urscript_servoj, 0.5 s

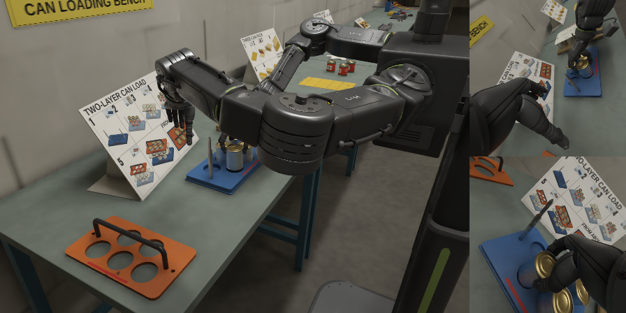R joints 98 5 -116 97 53 -56 90, 502 100 90, 0 0 -100, 94 35 0, 47, tips 13 9 105, 20 69 105, 5 69 105, -9 35 47, -19 36 43. L joints 107 76 -101 102 111 -61 -26, 502 325 241, 0 0 -100, -67 74 0, 81, tips 13 10 103, 18 -89 104, 3 -90 105, -11 -90 102, -24 -88 86. Torso joints 755. Base. Camera 28 911 587, 44 -76 -49, -87 -50 -1
servoj([1.7053, 0.0824, -2.0304, 1.6845, 0.9215, -0.9860, 1.5777]) # right
rq_move(106) # right
set_thumb([0.013, 0.009, 0.105]) # right
set_index([0.020, 0.069, 0.105]) # right
set_middle([0.005, 0.069, 0.105]) # right
set_ring([-0.009, 0.035, 0.047]) # right
set_little([-0.019, 0.036, 0.043]) # right
servoj([1.8758, 1.3284, -1.7576, 1.7717, 1.9316, -1.0701, -0.4567]) # left
rq_move(0) # left
set_thumb([0.013, 0.010, 0.103]) # left
set_index([0.018, -0.089, 0.104]) # left
set_middle([0.003, -0.090, 0.105]) # left
set_ring([-0.011, -0.090, 0.102]) # left
set_little([-0.024, -0.088, 0.086]) # left
set_torso([0.755])
set_base([0.000, 0.000, 0.0000])

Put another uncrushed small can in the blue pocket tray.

servoj([1.6778, 0.0842, -2.0433, 1.6704, 0.8917, -0.9741, 1.5833]) # right
rq_move(153) # right
set_thumb([0.015, 0.042, 0.096]) # right
set_index([0.018, 0.050, 0.102]) # right
set_middle([0.005, 0.051, 0.101]) # right
set_little([-0.018, 0.035, 0.043]) # right
set_base([0.000, 0.000, 0.0002])
